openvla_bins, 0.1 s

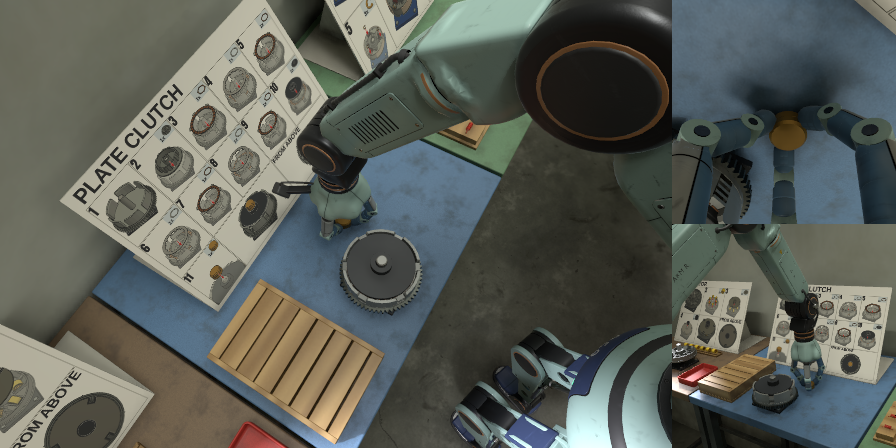R 11 -7 803, 5 41 91, 50 -80 33, 23, tips 0 -16 146, 18 10 146, -18 10 146. Base. Camera 747, -6 -41 -91

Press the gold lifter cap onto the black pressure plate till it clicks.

127 125 121 128 128 128 15 128 128 128 128 128 128 128 128 128 128 128 128
